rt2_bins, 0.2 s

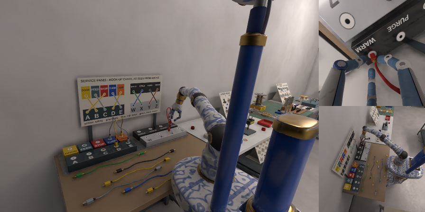R 692 -288 95, 24 14 -96, 84 46 28, 29, tips 0 -21 147, 20 11 146, -20 11 147. Base. Camera -284 596 611, 76 -58 -30, -59 -81 6

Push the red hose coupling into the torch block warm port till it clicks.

0 116 122 145 128 128 128 205 128 128 128 127 128 129 128 128 128 128 128 128
